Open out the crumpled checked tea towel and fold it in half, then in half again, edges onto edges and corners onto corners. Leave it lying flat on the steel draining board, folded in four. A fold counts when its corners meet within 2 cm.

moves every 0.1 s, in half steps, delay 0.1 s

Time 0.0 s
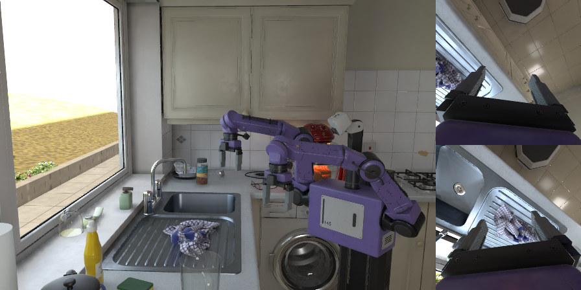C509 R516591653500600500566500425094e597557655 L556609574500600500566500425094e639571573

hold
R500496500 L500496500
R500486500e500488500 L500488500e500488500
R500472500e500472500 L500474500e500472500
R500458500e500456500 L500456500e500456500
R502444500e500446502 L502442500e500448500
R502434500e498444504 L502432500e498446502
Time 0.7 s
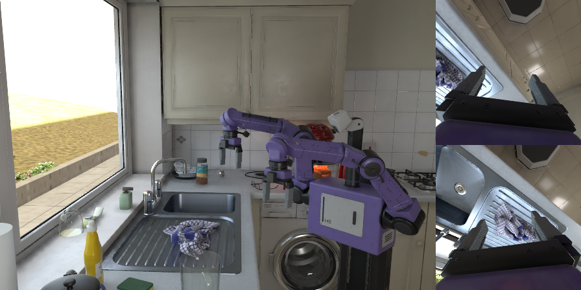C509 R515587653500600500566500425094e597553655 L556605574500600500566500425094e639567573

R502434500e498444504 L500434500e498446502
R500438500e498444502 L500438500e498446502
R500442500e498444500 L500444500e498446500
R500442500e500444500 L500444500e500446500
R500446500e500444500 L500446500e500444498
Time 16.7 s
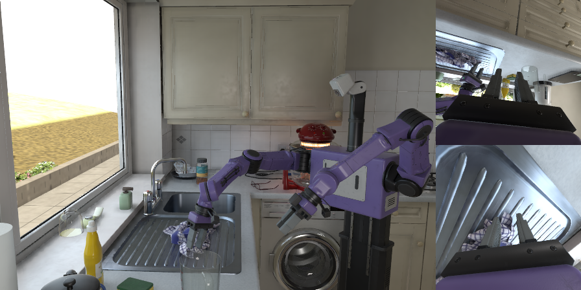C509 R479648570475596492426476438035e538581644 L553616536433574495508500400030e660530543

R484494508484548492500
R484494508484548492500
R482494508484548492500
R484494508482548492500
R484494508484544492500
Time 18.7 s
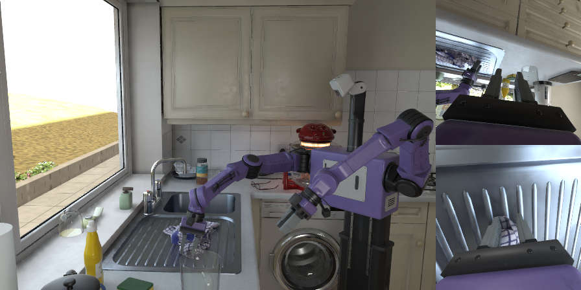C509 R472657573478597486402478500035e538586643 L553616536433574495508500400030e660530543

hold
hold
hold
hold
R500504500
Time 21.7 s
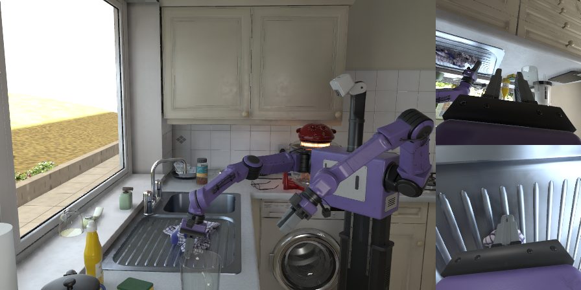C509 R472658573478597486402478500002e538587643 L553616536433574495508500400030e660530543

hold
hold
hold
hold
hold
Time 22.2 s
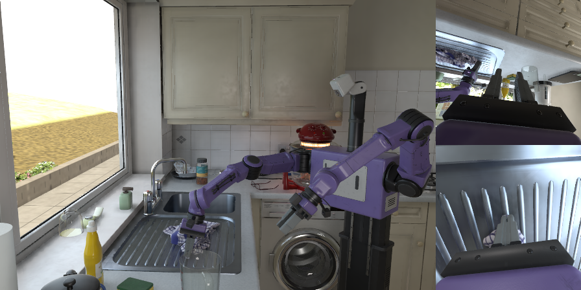C509 R472658573478597486402478500002e538587643 L553616536433574495508500400030e660530543

hold
hold
hold
hold
hold
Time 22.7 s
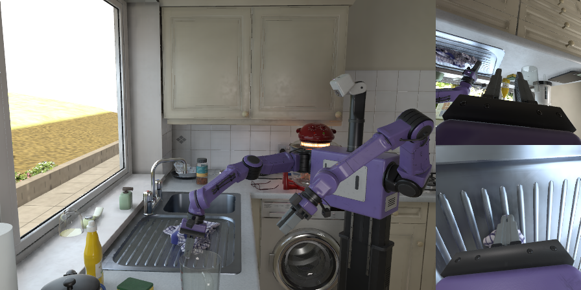C509 R472658573478597486402478500002e538587643 L553616536433574495508500400030e660530543

hold
hold
hold
hold
hold
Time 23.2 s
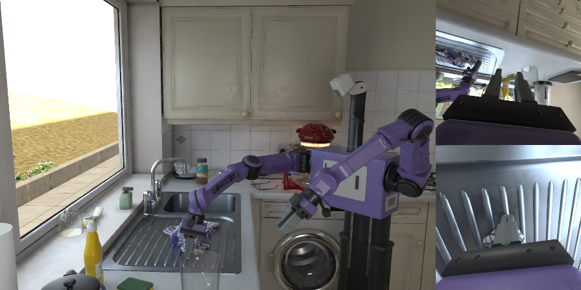C509 R472658573478597486402478500002e538587643 L553616536433574495508500400030e660530543

hold
hold
hold
hold
hold
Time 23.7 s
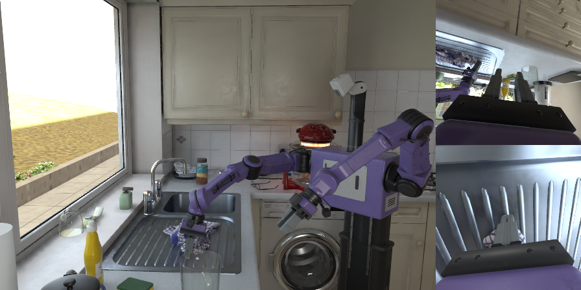C509 R472658573478597486402478500002e538587643 L553616536433574495508500400030e660530543

hold
hold
hold
hold
hold
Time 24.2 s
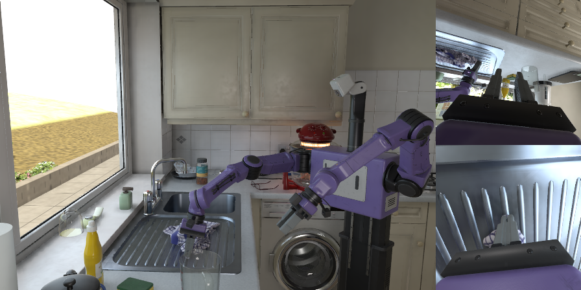C509 R472658573478597486402478500002e538587643 L553616536433574495508500400030e660530543

hold
hold
hold
hold
hold
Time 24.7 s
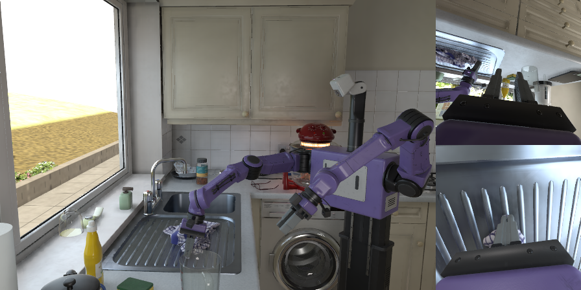C509 R472658573478597486402478500002e538587643 L553616536433574495508500400030e660530543

hold
hold
hold
hold
hold
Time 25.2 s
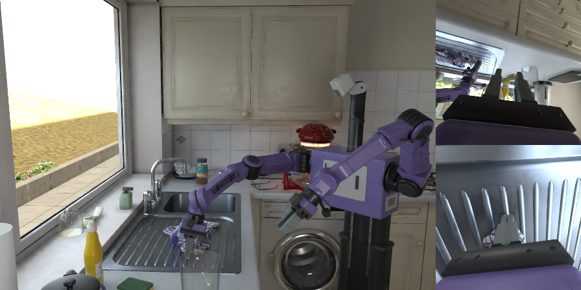C509 R472658573478597486402478500002e538587643 L553616536433574495508500400030e660530543

hold
hold
hold
hold
hold
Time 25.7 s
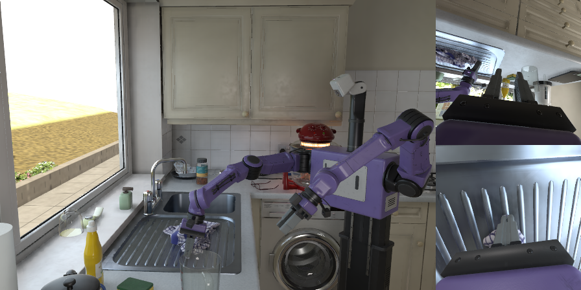C509 R472658573478597486402478500002e538587643 L553616536433574495508500400030e660530543

hold
hold
hold
hold
hold
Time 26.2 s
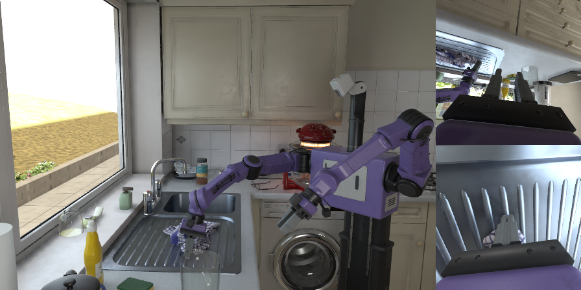C509 R472658573478597486402478500002e538587643 L553616536433574495508500400030e660530543

hold
hold
hold
hold
hold
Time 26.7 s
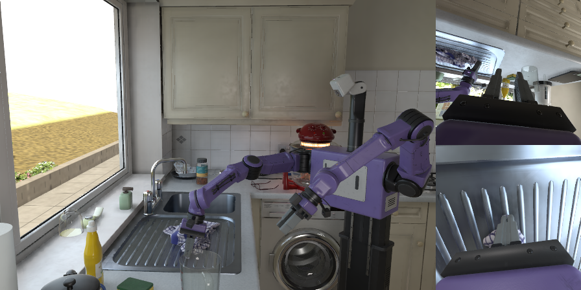C509 R472658573478597486402478500002e538587643 L553616536433574495508500400030e660530543

hold
hold
hold
hold
hold
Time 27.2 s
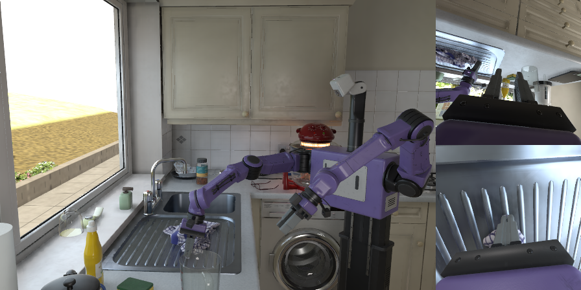C509 R472658573478597486402478500002e538587643 L553616536433574495508500400030e660530543

hold
hold
hold
hold
hold
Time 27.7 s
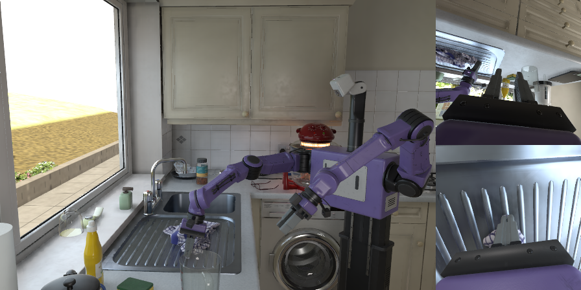C509 R472658573478597486402478500002e538587643 L553616536433574495508500400030e660530543

hold
hold
hold
hold
hold
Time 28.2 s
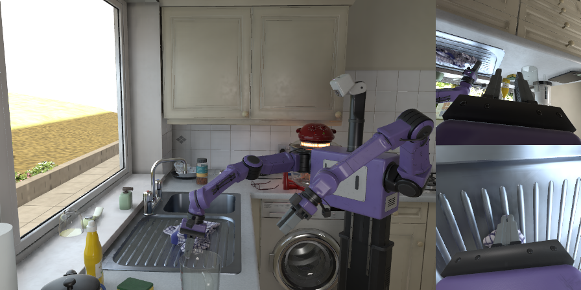C509 R472658573478597486402478500002e538587643 L553616536433574495508500400030e660530543

hold
hold
hold
hold
hold
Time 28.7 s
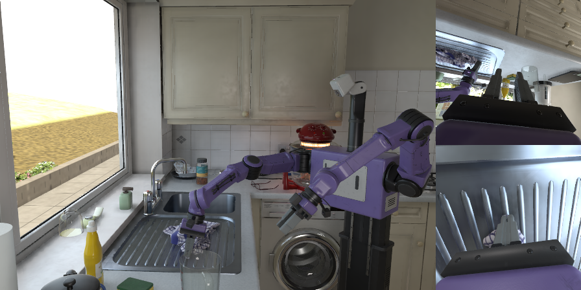C509 R472658573478597486402478500002e538587643 L553616536433574495508500400030e660530543

hold
R504494494
R512484490
R536478480
R560476474e496448512
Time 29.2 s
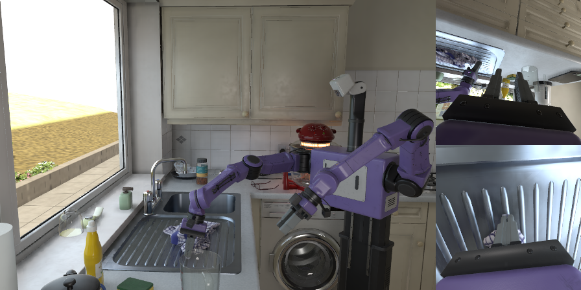C509 R473658572478597486402478500002e538587643 L553616536433574495508500400030e660530543

R582482471502498498500e508424498
R594488475504496496500e518414486
R602498483508492492500e524420480
R604504491510490488500e526432480
R608508495512488484500e526446480
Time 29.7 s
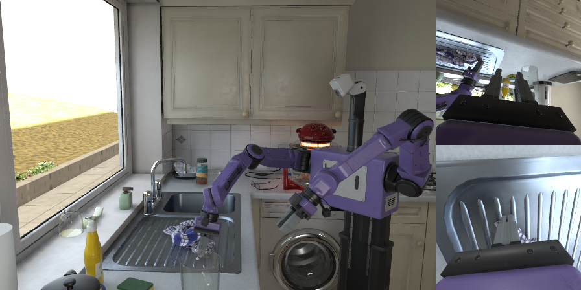C509 R488654567480597486402479498002e539573642 L553616536433574495508500400030e660530543

R604510495512486484500e524460480
R578506497
R546504498
hold
hold
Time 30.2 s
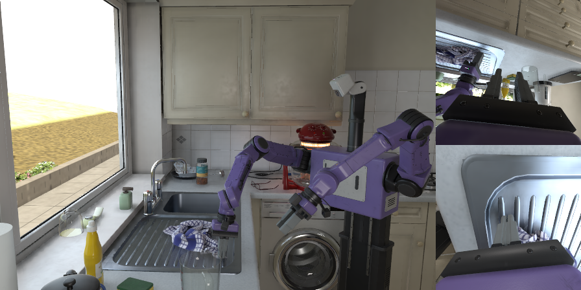C509 R505656566488599491401487490002e543565639 L553616536433574495508500400030e660530543

hold
hold
hold
hold
hold
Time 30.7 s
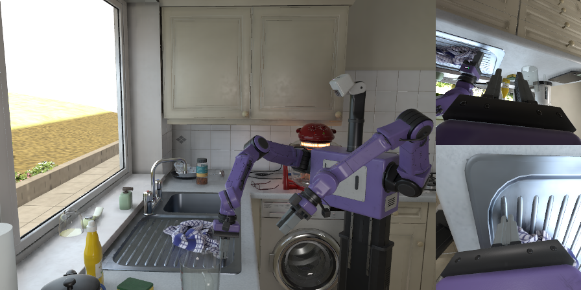C509 R506656566489599492401488489002e544565639 L553616536433574495508500400030e660530543

hold
hold
R502498498
hold
hold
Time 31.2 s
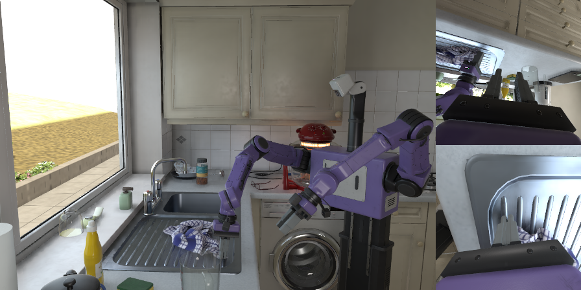C509 R506656566489599492401488489002e544565639 L553616536433574495508500400030e660530543

R500500500
hold
hold
R502484498 L486522516500502510500
R506470494 L470544534498504520500
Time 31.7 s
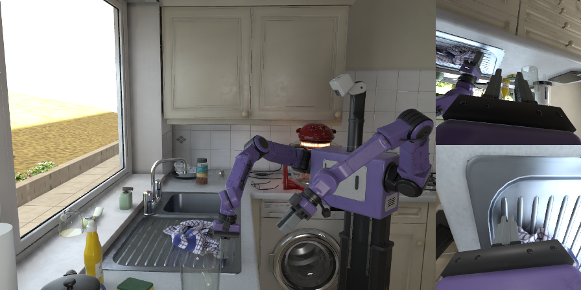C509 R506656565489599492401488489002e544565639 L553616536433574495508500400030e660530543

R508456492 L460564550498508526500
R508452490500498500500e516470496 L454566556498510530500
R510448490498492498500e516466498 L454566560498510530500
R510442486496484500500e518462502 L452564562498510528500e403540577
R512440484494478500500e516460506 L452562562498510528500e416552547
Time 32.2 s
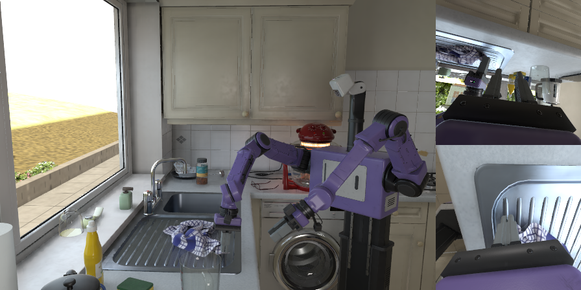C509 R507648564489599491401488488002e546560639 L546627544422563498503501400030e645531557

R512440484492476500500e516462508 L454558562498508526500e432558517
R508456490e512472506 L466544544
hold
L492510510500502506500
R502496498500498500500
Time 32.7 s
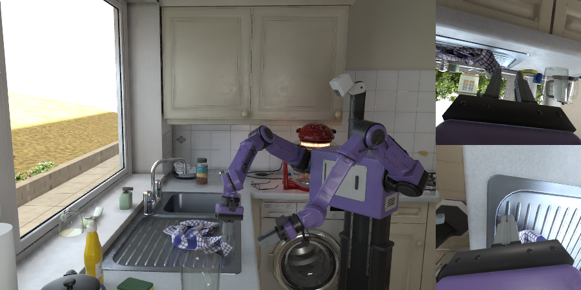C509 R509638561491599486404487477002e548554640 L538637555414551501498500400030e632540562

L500500502
L502500500500500500500
hold
hold
hold
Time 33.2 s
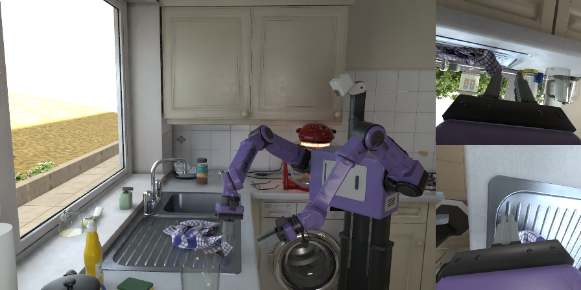C509 R509638561491599486404487476002e549553640 L538638555413550502498500400030e632541562

L484500504510514500500
L470500506518528498500
L464500500520532498500
R500502498 L470502496518528498500
L474500492516524500500
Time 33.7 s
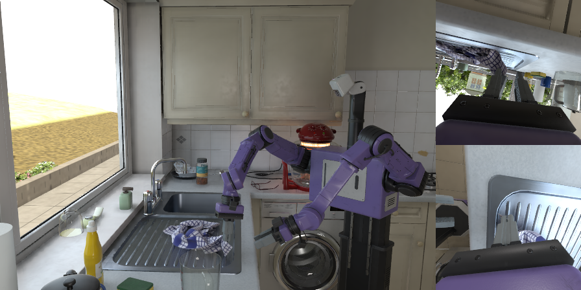C509 R509638561491598485404487476002e548553640 L534638557415550517485509402030e636548543

L476498492514522500500
L472496488514522502500
L468500486516526502500
L464504492520530500500
L460510504520532496500
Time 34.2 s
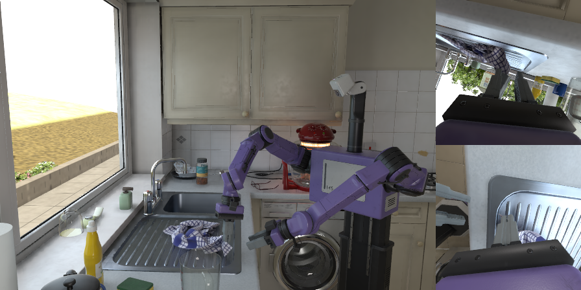C509 R509638561491599486404487476002e548553640 L528637555418547534471518406030e639560532

L456514516518528496500
L452520526
L450524532506510498500
L452526534
L456524530
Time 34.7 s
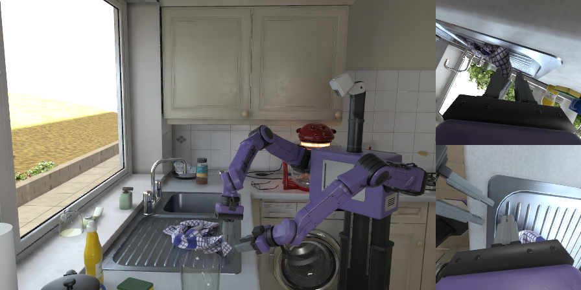C509 R509638561491599486404487476002e548553640 L518641558427544552456528415030e625570543

L464520526
L472516520500498502482
hold
L494504506500498500476
L498502502
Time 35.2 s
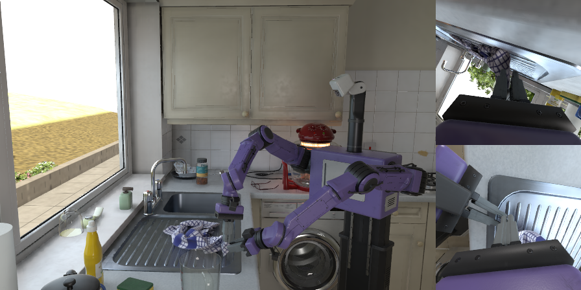C509 R509638561491599486404487476002e548553640 L512644563427544552456528415012e622575547

hold
L500500502
hold
hold
L500500500
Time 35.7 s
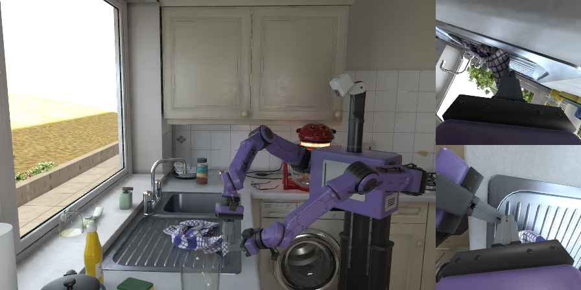C509 R509638561491599486404487476002e548553640 L512645563426544552457528414002e622575547

hold
hold
R500500500500500500515
R500498500500500500510
hold
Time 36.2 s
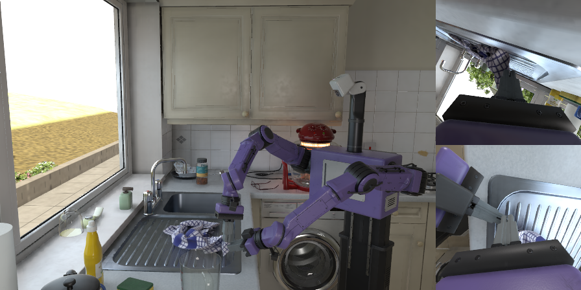C509 R509638561491599486404487476016e549553640 L512645563427544552457528414002e622575548

hold
hold
hold
R500500500500500500512
hold
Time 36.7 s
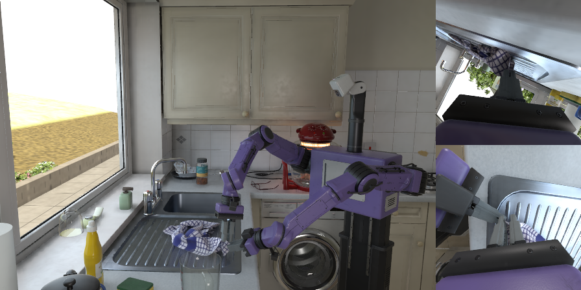C509 R509638561491599486404487476012e549553640 L512645563427544552457528414002e622575548

R500498500
hold
R502496500500500500506
R498486502500496500500
R496470504500492500510
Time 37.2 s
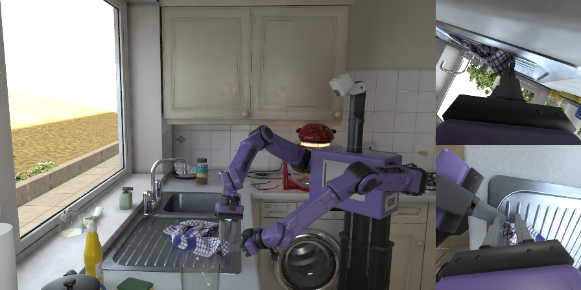C509 R509638561491599486404487476030e549553640 L512645563427544552457528414002e622575548

R486446510500482502500
R480430516502470504500
R480438518502470506500
R488462512
R494484506
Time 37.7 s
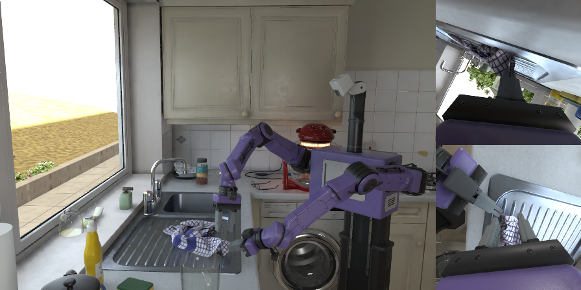C509 R507628563491598485408486463040e548550643 L512645563427544552457528415002e622575548

hold
hold
hold
hold
hold
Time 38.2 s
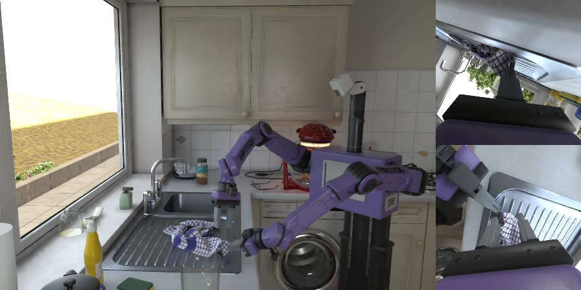C509 R506626564491598485410485460040e548550644 L512645563427544552457528414002e622575548

hold
hold
hold
hold
R500500502500496500500
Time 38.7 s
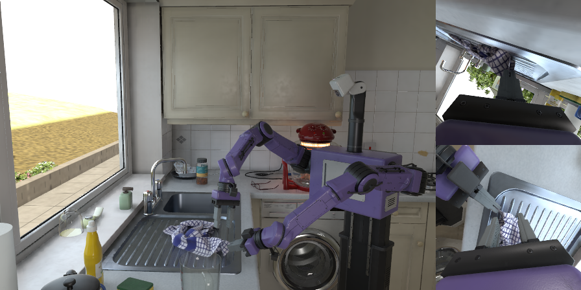C509 R506626564491598485410485460040e548550644 L512645563427544552457528414002e622575548

R496502502500488500500
R492504502498478500500e484516510
R486506500498468502500e478524516
R478508502496456502500
R472508506494446504500
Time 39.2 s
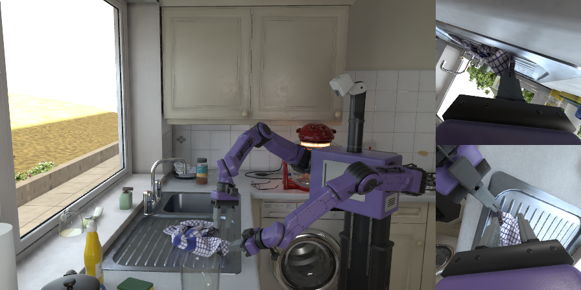C509 R505627564492598484414485451040e546551645 L512645563427544552457528414002e622575548

R462510510492438508500e466536532
R454512516490430510500e462544538
R442512524488426514500e460550544
R430514535488420518500e460556550
R420516547488418524500e462556556
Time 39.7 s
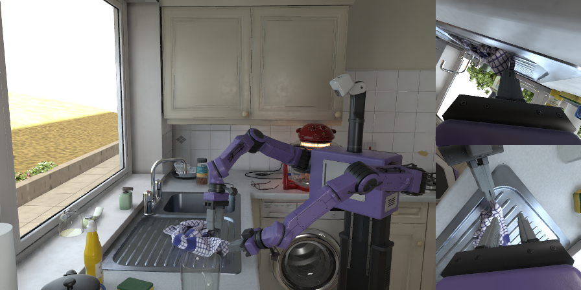C509 R497629566496597476443478421040e540559652 L512645563427544552457528414002e622575547

R408518561490418528500e466558560
R401520575490418532500e471558564
R395522591494420536500e475558568
R391524605496422540500e477556570
R389526617500426542500e483556572
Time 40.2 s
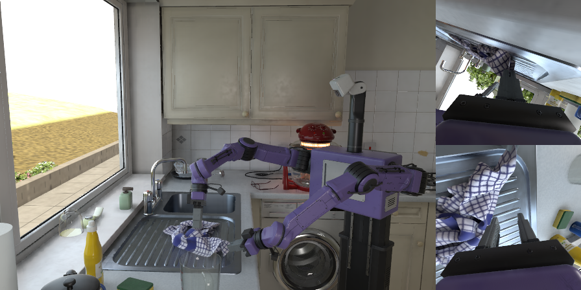C509 R480632578495594467499466406040e533571663 L512645563427544552457528414002e622575548

R393526629504430542500e487550570
R399528637508436540500e493548568
R407526639510442538500e497538564
R415524639512448536500e500534562
R427520633514452534500e502528558
